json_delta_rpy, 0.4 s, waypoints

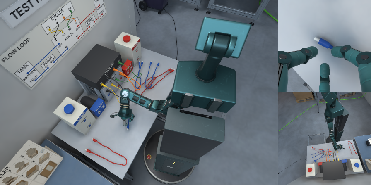R 17 372 901, -21 -2 -98, 97 12 -21, 28, tips 0 -23 153, 19 11 152, -19 11 152. Base. Camera -357 102 2055, 47 18 -86, 26 -96 -6

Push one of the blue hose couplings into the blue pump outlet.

{"arm": {"position": {"x": -11.9, "y": -5.7, "z": -60.9}, "rotation": {"roll": -0.2, "pitch": 0.0, "yaw": 2.7}, "thumb": {"thumb_x": 0.0, "thumb_y": 0.6, "thumb_z": 0.0}, "index": {"index_x": -0.2, "index_y": 0.5, "index_z": 0.1}, "middle": {"middle_x": -0.4, "middle_y": -0.2, "middle_z": 0.1}}}
